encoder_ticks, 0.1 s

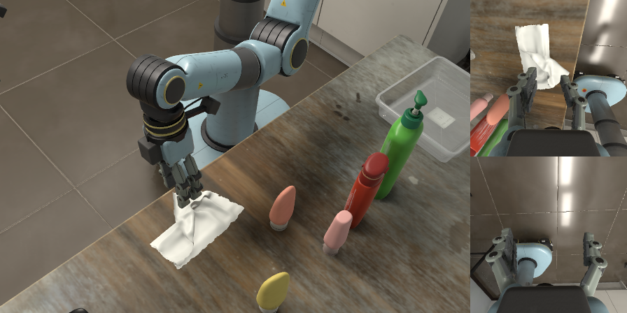R joints 53 0 32 0 -83 0, 628 -241 717, 0 0 -100, 0 -100 0, 104. L joints 38 15 79 2 -115 -9, 543 393 834, -2 18 -98, -2 -98 -18, 42. Torso joints 410. Camera 877 802 1576, -48 -42 -77, -72 69 7
2656,2048,2416,2048,1106,2048,104,2477,2217,2950,2070,744,1949,42,410

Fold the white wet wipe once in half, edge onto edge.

2656,2048,2416,2048,1106,2048,104,2479,2220,2943,2086,743,1998,35,410
